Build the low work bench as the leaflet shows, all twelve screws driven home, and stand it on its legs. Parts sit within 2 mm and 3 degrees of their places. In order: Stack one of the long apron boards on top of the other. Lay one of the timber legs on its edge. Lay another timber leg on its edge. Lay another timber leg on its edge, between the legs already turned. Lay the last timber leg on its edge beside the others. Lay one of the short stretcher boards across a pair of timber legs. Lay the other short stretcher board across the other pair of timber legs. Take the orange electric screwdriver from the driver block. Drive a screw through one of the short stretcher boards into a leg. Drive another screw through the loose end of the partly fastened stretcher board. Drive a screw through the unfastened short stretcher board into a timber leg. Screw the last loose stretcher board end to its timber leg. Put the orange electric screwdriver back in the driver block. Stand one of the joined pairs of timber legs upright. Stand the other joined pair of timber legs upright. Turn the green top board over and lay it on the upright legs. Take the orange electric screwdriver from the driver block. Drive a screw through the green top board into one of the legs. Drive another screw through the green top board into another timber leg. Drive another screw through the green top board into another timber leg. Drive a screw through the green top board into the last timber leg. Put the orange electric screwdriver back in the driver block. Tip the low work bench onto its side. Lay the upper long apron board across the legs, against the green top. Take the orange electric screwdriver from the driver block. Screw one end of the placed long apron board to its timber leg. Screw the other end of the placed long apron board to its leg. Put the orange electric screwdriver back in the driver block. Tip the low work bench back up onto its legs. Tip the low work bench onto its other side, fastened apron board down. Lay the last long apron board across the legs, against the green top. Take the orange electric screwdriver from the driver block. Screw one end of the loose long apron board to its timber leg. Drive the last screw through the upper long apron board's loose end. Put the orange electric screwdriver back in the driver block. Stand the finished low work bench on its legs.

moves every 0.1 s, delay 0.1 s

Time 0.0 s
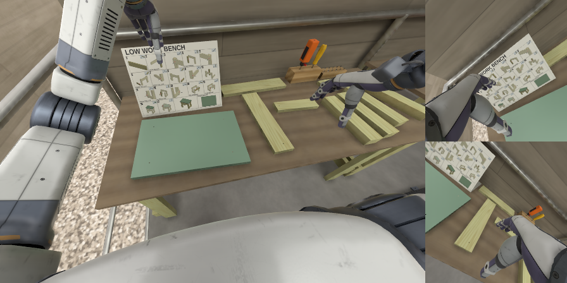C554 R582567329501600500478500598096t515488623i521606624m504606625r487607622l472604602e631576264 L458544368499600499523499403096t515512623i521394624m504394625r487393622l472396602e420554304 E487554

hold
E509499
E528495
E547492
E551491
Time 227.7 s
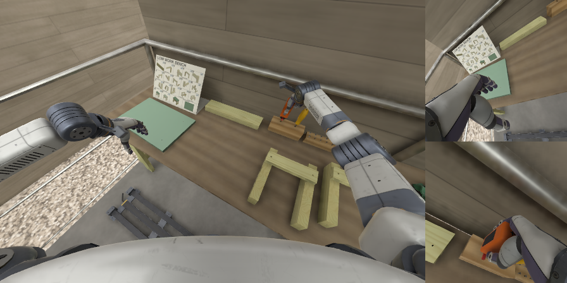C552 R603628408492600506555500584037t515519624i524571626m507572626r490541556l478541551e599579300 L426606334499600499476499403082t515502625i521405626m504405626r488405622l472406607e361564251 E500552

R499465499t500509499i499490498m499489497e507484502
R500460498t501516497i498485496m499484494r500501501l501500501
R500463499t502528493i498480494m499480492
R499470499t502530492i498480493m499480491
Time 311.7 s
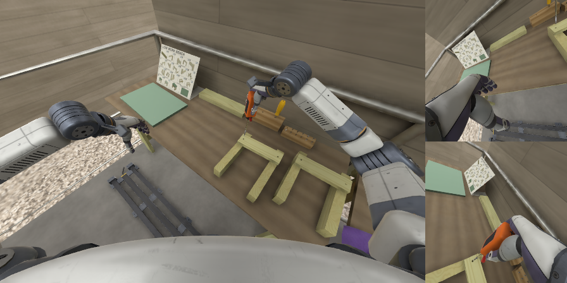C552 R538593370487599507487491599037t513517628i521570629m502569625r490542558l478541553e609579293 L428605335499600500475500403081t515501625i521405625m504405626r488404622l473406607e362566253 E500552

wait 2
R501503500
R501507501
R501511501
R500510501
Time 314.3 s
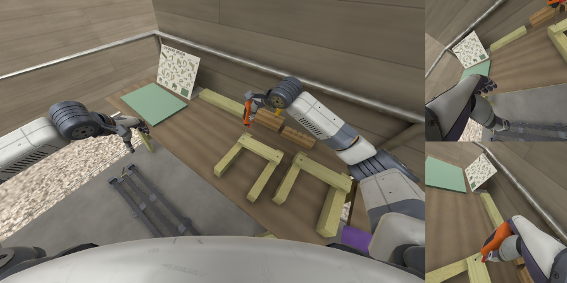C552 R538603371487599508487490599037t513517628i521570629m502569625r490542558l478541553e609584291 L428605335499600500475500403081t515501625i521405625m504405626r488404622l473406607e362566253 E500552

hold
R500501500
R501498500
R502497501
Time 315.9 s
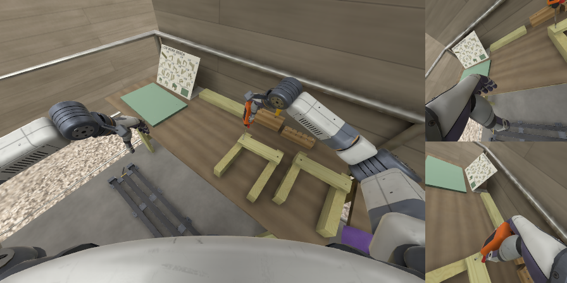C552 R538604371487599508487491599037t513517628i521570629m502569625r490542558l478541553e609583291 L428605335499600500475500403081t515501625i521405625m504405626r488404622l473406607e362566253 E500552

R500504501
R500505501
hold
R501506500
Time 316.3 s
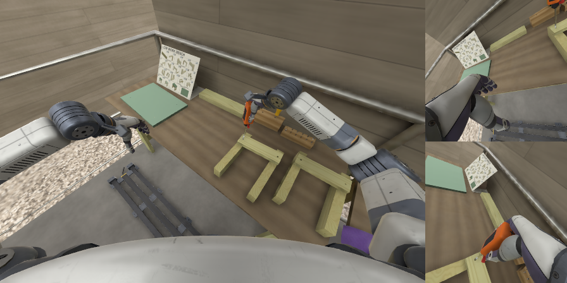C552 R538604371487599508487491599037t513517628i521570629m502569625r490542558l478541553e609583291 L428605335499600500475500403081t515501625i521405625m504405626r488404622l473406607e362566254 E500552

hold
R501507500
hold
R501508501
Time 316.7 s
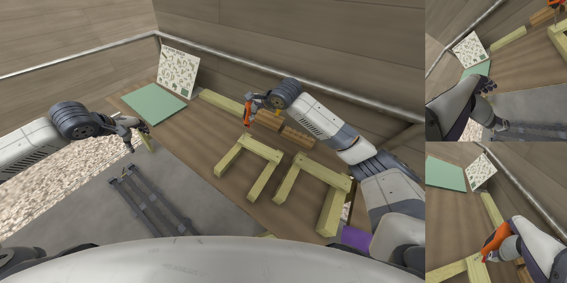C552 R538604371487599508487490599037t513517628i521570629m502569625r490542558l478541553e609583291 L428605335499600500475500403081t515501625i521405625m504405626r488404622l473406607e362566254 E500552

hold
R501509501
hold
R500509501
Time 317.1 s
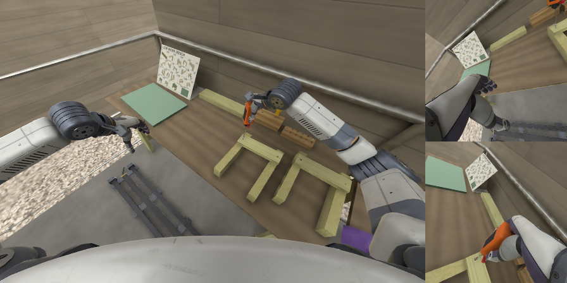C552 R538604371487599508487490599037t513517628i521570629m502569625r490542558l478541553e609584291 L428605335499600500475500403081t515501625i521405625m504405626r488404622l473406607e362566254 E500552

hold
R501509501500501500500
hold
hold
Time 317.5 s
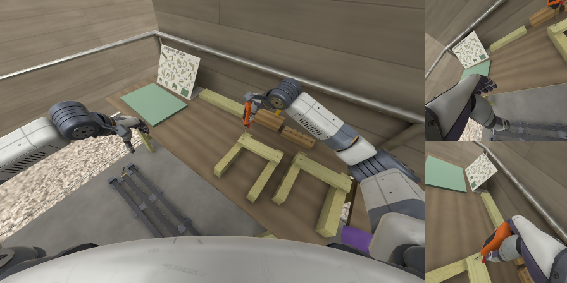C552 R538604371487599508487490599038t513517628i521570629m502568625r490542558l478541553e609584291 L428605335499600500475500403081t515501625i521405625m504405626r488404622l473406607e362566254 E500552

hold
R501509501
hold
R500509501
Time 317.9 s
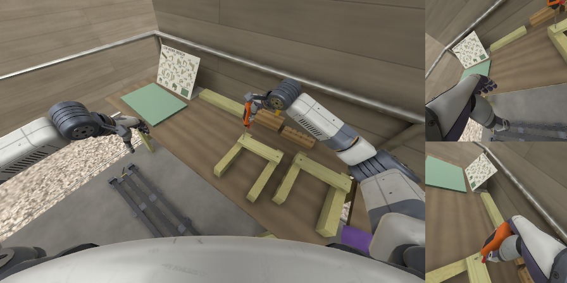C552 R538605371487599508487490599038t513517628i521570629m502568625r490542558l478541553e609584291 L428605335499600500475500403081t515501625i521405625m504405626r488404622l473406607e362566254 E500552

hold
R501509501
R501510501
R501511501
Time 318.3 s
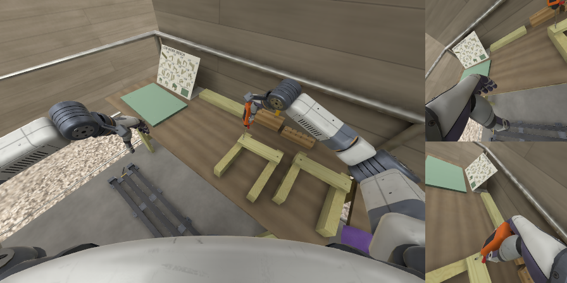C552 R538605371487599508487490599038t513517628i521570629m502568625r490542558l478541553e609584291 L428605335499600500475500403081t515501625i521405625m504405626r488404622l473406607e362566254 E500552

hold
R501511501
R501511501
R501512501
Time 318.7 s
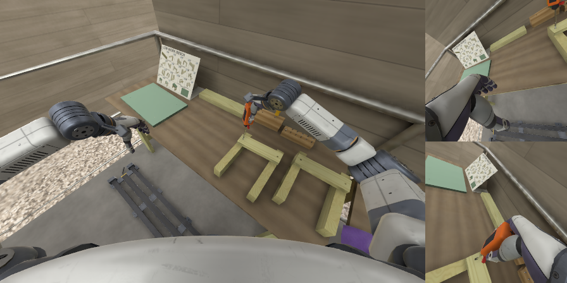C552 R538605371487599508487490599038t513517628i521570629m502568625r490542558l478541553e609584291 L428605335499600500475500403081t515501625i521405625m504405626r488404622l473406607e362566254 E500552

hold
R500512501
hold
hold
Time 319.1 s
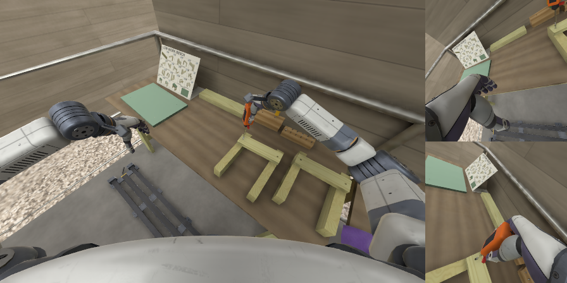C552 R538605371487599508487490599038t513517628i521570629m502568625r490542558l478541553e609584291 L428605335499600500475500403081t515501625i521405625m504405626r488404622l473406607e362566254 E500552

R501512501
R501513501
hold
R501513501
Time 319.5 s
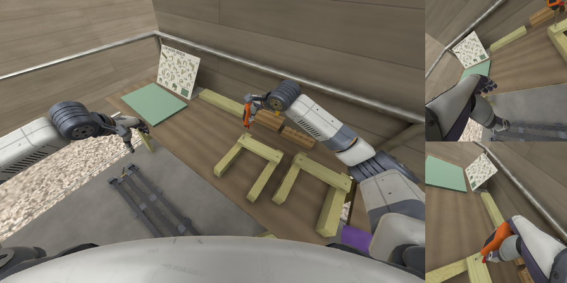C552 R538606371487599508487490599038t512516628i521570629m502568625r490542558l478541553e609584291 L428605335499600500475500403081t515501625i521405625m504405626r488404622l473406607e362566254 E500552

R501514501
hold
R501514501
R501514501
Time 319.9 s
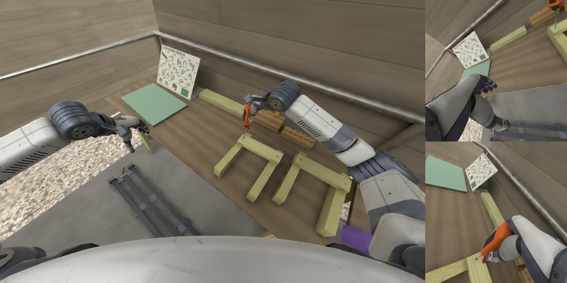C551 R538606371487599508486490599038t512517628i521570629m502568625r490542558l478541553e609585291 L428605335499600500475500403081t515501625i521405625m504405626r488404622l473406607e362566254 E500552

R501515501
hold
R502515501
hold
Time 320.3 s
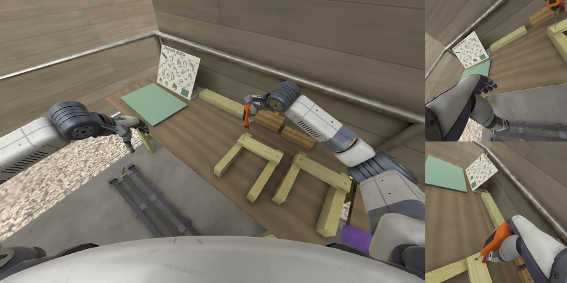C551 R538606371487599509486490599038t512517628i521570629m502568625r490542558l478541553e609585291 L428605335499600500475500403081t515501625i521405625m504405626r488404622l473406607e362566254 E500552

R501516501
hold
R501516501
R502516502
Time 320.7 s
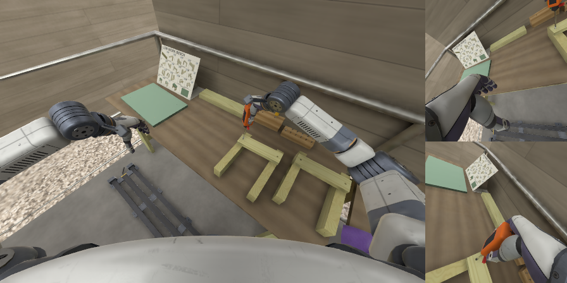C551 R538607371487599509486490599037t512517628i521570629m502568625r490542558l478541553e609585291 L428605335499600500475500403081t515501625i521405625m504405626r488404622l473406607e362566254 E500552

R502516502
R502516501
R502517501
hold
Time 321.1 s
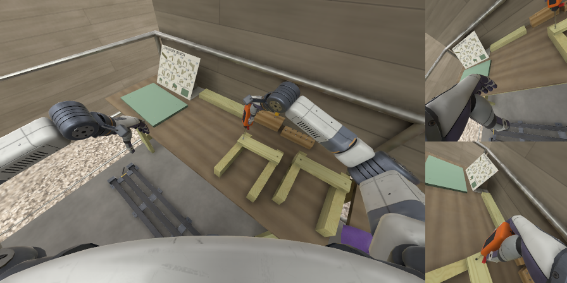C551 R538607371487599509486490598038t512516628i521570629m502568625r490542558l478541553e609585291 L428605335499600500475500403081t515501625i521405625m504405626r488404622l473406607e362566254 E500552

hold
hold
hold
R501516501
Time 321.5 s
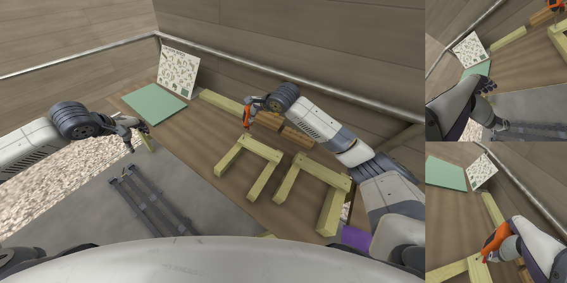C551 R538607371487599509486490598038t512516628i521570629m502568625r490542558l478541553e609585291 L428605335499600500475500403081t515501625i521405625m504405626r488404622l473406607e362566254 E500552

R501516501
R501516501
R501516501
R501517501
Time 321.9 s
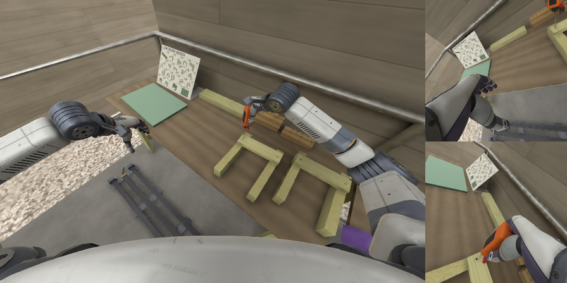C551 R538607371487599509486490598038t512516628i521570629m502569625r490542558l478541553e609585291 L428605335499600500475500403081t515501625i521405625m504405626r488404622l473406607e362566254 E500552

hold
hold
hold
R502517502
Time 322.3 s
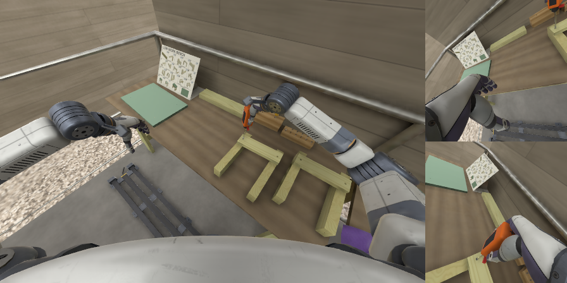C551 R538608371487599509486489598037t511517628i521570629m502569625r490542558l478541553e609585291 L428605335499600500475500403081t515501625i521405625m504405626r488404622l473406607e362566254 E500552

hold
hold
R502516502
R503516502
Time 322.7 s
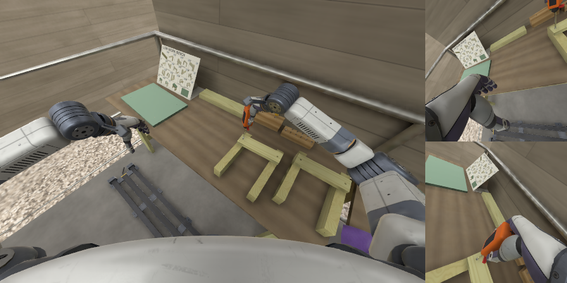C551 R538608371487599509486490598038t511516628i521569629m502569625r490542558l478541553e609585291 L428605335499600500475500403081t515501625i521405625m504405626r488404622l473406607e362566254 E500552

hold
hold
R502516501
hold
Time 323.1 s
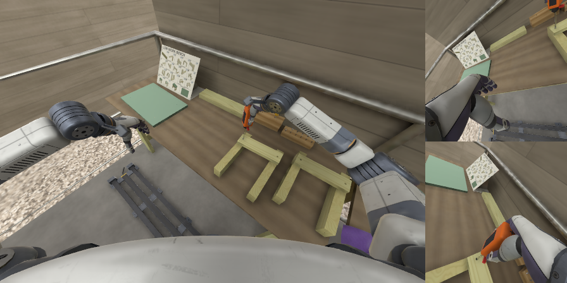C551 R538608371487599508486490598038t512516628i521569629m502568625r490542558l478541553e609585290 L428605335499600500475500403081t515501625i521405625m504405626r488404622l473406607e362566254 E500552

R502516501
hold
hold
R502517502
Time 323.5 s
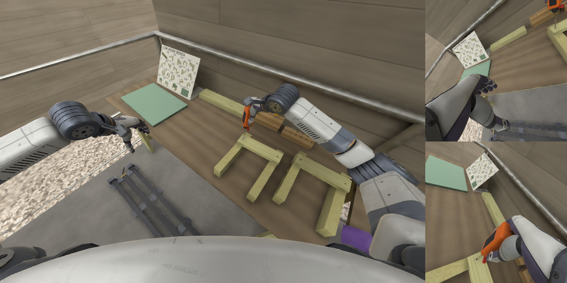C551 R538608371487599509486490598038t512516628i521569629m502569625r490542558l478541553e609586290 L428605335499600500475500403081t515501625i521405625m504405626r488404622l473406607e362566254 E500552

hold
hold
R502517501
R502518501
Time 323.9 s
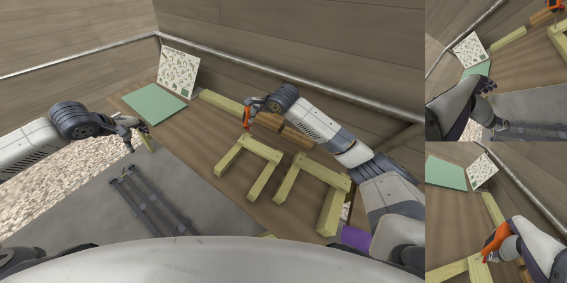C551 R538608372487599509486490598038t512516628i521569629m503568625r490542558l478541553e609586290 L428605335499600500475500403081t515501625i521405625m504405626r488404622l473406607e362566254 E500552

hold
hold
hold
hold
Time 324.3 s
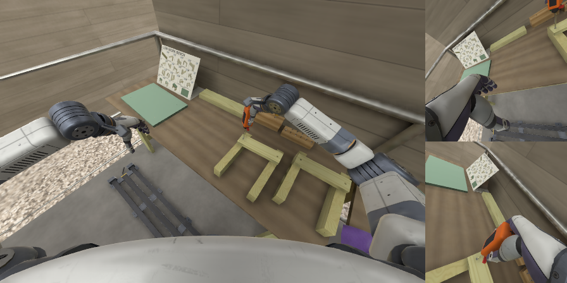C551 R538609372487599509486489598038t511516628i521569629m503569625r490542558l478541553e609586290 L428605335499600500475500403081t515501625i521405625m504405626r488404622l473406607e362566254 E500552

hold
R503518501
R503518502
hold
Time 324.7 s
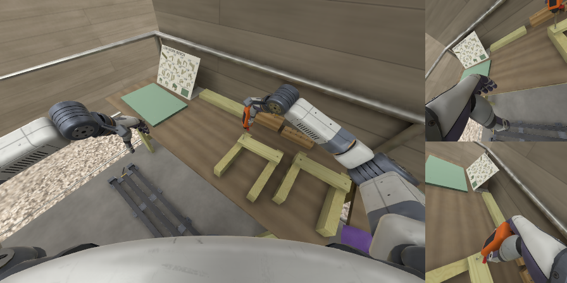C551 R538609371487599509486489598038t511516628i521569629m503569625r490542558l478541553e610586290 L428605335499600500475500403081t515501625i521405625m504405626r488404622l473406607e362566254 E500552

R502518502
hold
hold
hold
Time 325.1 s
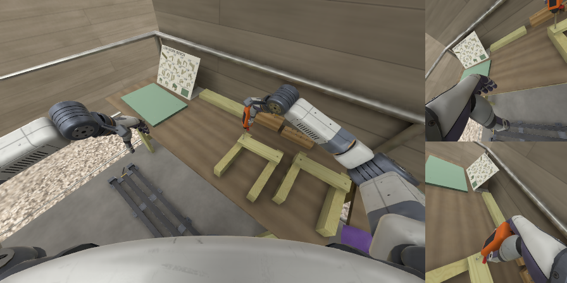C551 R538609372487599509486490598038t511516628i521569629m503568625r490542558l478541553e609586290 L428605335499600500475500403081t515501625i521405625m504405626r488404622l473406607e362566254 E500552

R502518502
hold
hold
hold
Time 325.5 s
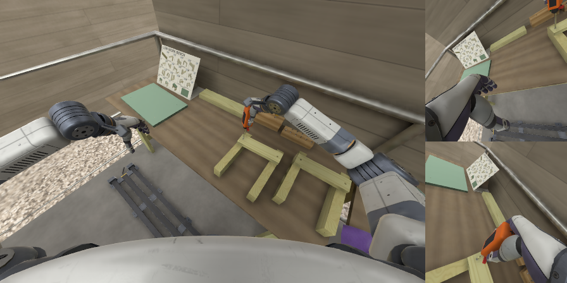C551 R538609372487599508486490598038t511516628i521569629m503568625r490542558l478541553e609586290 L428605335499600500475500403081t515501625i521405625m504405626r488404622l473406607e362566254 E500552

R502518501
hold
hold
hold
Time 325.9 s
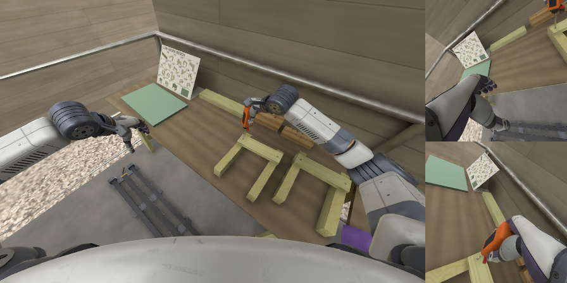C551 R538609372487599508485490598038t511516628i521569629m503569625r490542558l478541553e609586290 L428605335499600500475500403081t515501625i521405625m504405626r488404622l473406607e362566254 E500552

R502518502
R502519502
hold
R503520501
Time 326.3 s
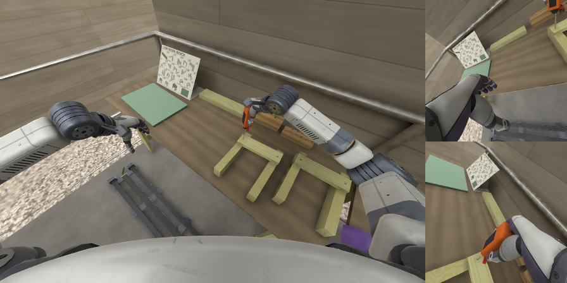C551 R538609372487599509485490598038t511516628i521569629m503568625r490542558l478541553e609586290 L428605335499600500475500403081t515501625i521405625m504405626r488404622l473406607e362566254 E500552

R503520502
hold
R502521502
R502521501
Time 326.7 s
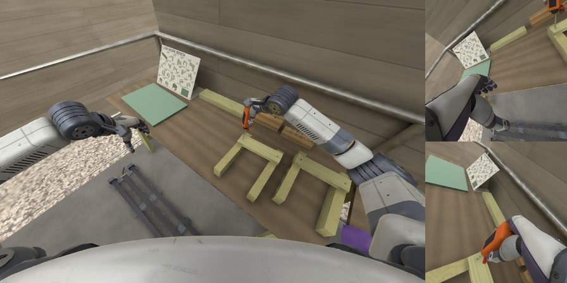C551 R538610372487599509485489598038t511516628i521569629m503568625r490542558l478541553e609586290 L428605335499600500475500403081t515501625i521405625m504405626r488404622l473406607e362566254 E500552

hold
hold
hold
hold
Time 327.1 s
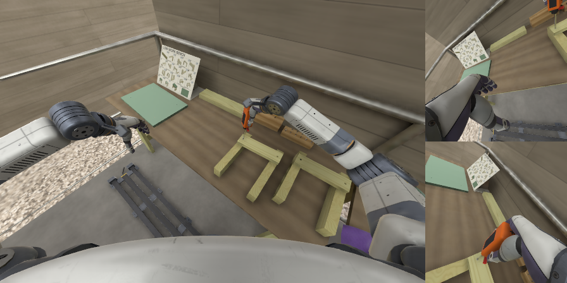C551 R538610372487599509485489598038t510516628i521569629m503569625r490542558l478541553e609586290 L428605335499600500475500403081t515501625i521405625m504405626r488404622l473406607e362566254 E500552

hold
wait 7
R503515502
R503510502
R503505502
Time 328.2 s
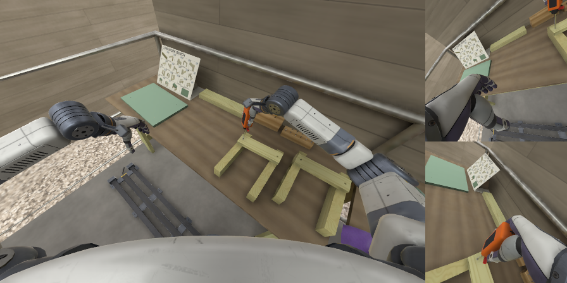C551 R538610372487599509485489598038t510516628i521569629m503569625r490542558l478541553e609586290 L428605335499600500475500403081t515501625i521405625m504405626r488404622l473406607e362566254 E500552

R503500502
R502496501
R500493501t501521498
R499488500t500521498
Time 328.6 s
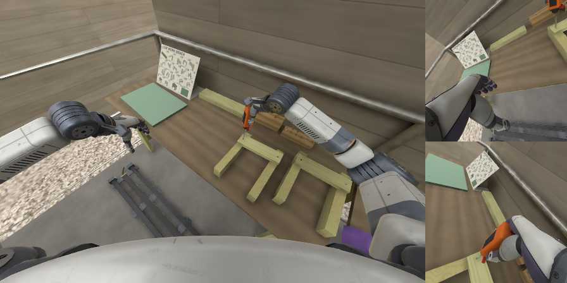C552 R538609371487599507486491599038t513516628i521569629m502568625r490542558l478541553e609586289 L428605335499600500475500403081t515501625i521405625m504405626r488404622l473406607e362566253 E500552

R500482499t499521498
R502474497
R507469494500500499500
R515468487499499498500e514482497
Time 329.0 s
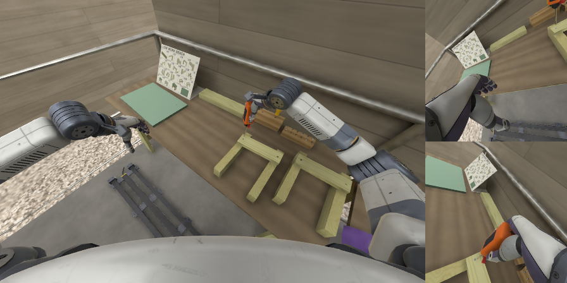C552 R539603371487599508487491599038t512516628i521569629m502568625r490542558l478541553e609583290 L428605335499600500475500403081t515501625i521405625m504405626r488404622l473406607e362566253 E500552

R523472479498498498500e521481489
R532480472498497497500e529483477
R539487467498496496500
R543491465498496496500
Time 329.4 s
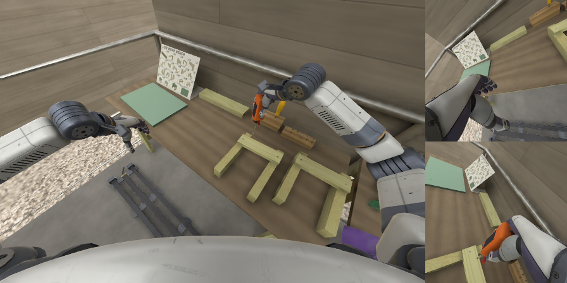C552 R547592363490599506485492599038t512516628i521569629m502568625r490542558l478541553e617577286 L428605335499600500475500403081t515501625i521405625m504405626r488404622l473406607e362566253 E500552

R544490465498496496500
R545490464497496496500
R543492463497496496500
R539493466498497496500
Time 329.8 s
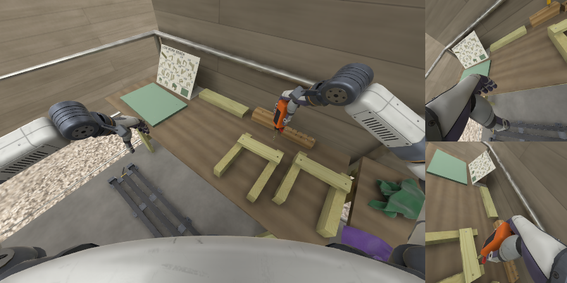C552 R565588349496600503479496598038t512516628i521569629m502568625r490542558l478541553e630569269 L428605335499600500475500403081t515501625i521405625m504405626r488404622l473406607e361566253 E500552

R533493473498497497500
R524494482498498498500
R516496490
R508498495499499499500
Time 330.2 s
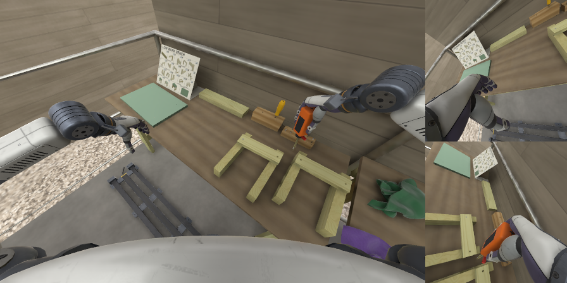C552 R579586338500600501475499597038t512516628i521569629m502568625r490542558l478541553e638558253 L428605335499600500475500403081t515501625i521405625m504405626r488404622l473406607e361566253 E500552

hold
hold
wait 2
B500499499
B496495492
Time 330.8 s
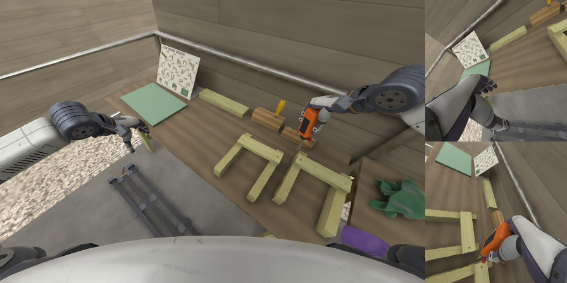C552 R581586336501600500474500597038t512516628i521569629m502568625r490542558l478541553e639556250 L428605335499600500475500403081t515501625i521405625m504405626r488404622l473406607e362566253 E500552

B489487479
B482478464
B475468451
B471460440
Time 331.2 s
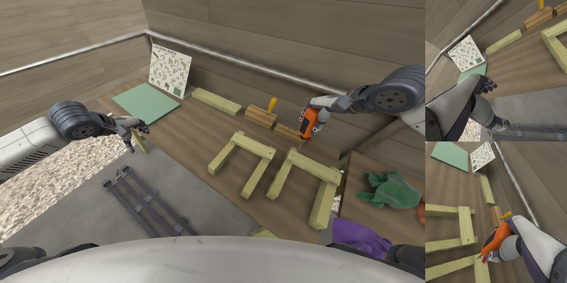C552 R581586336501600500474501597038t512516628i521569629m502568625r490542558l478541553e640556249 L428605334499600500475499403081t515501625i521405625m504405626r488404622l473406607e363566252 E500552

B469453432
B469449427
B472447427
B476447429
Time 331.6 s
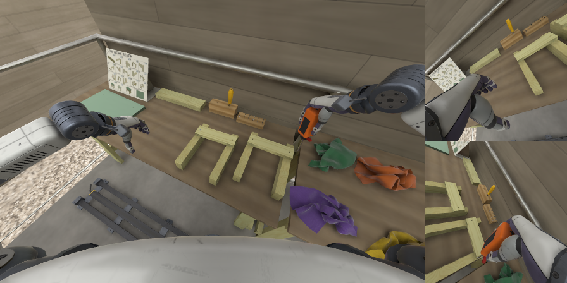C552 R581586336501600500474500597038t512516628i521569629m502568625r490542558l478541553e639556249 L428605335499600500475499403081t515501625i521405625m504405626r488404622l473406607e362566253 E500552

B480451434
B485457443
R497498500 B490465454
B494475467
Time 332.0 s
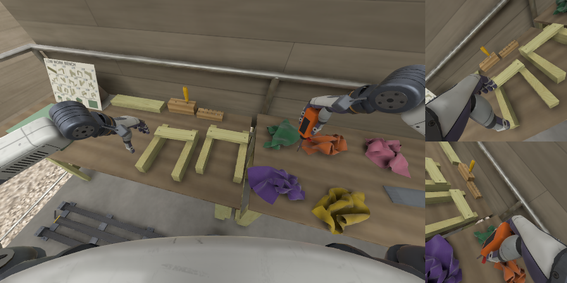C552 R581586336500600500474500597038t512516628i521569629m502568625r490542558l478541553e640556247 L427605335498600500475499403081t515501625i521405625m504405626r488404622l473406607e363566255 E500552

B497486482
hold
hold
hold
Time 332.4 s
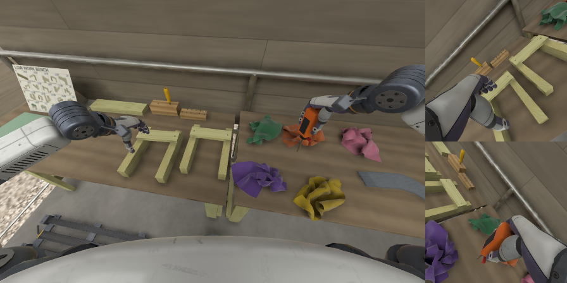C552 R581586336500600500474500597038t512516628i521569629m502568625r490542558l478541553e638556250 L427605335498600500475499403081t515501625i521405625m504405626r488404622l473406607e361566253 E500552

hold
hold
hold
hold
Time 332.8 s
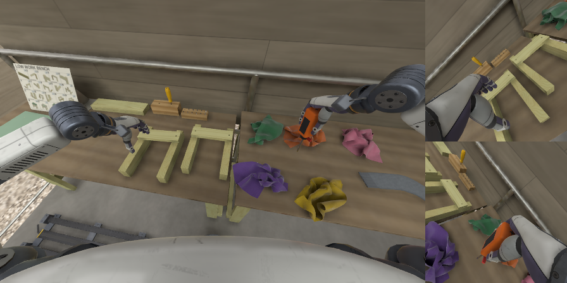C552 R581586336501600500474500597038t512516628i521569629m502568625r490542558l478541553e639556250 L428605335499600500475500403081t515501625i521405625m504405626r488404622l473406607e362566253 E500552

hold
L500503504i500501500r500502500l500499500
L503506510500499500500t500490501i500507501m500503500
L505510519500498500500t500498500i500501501m500502500
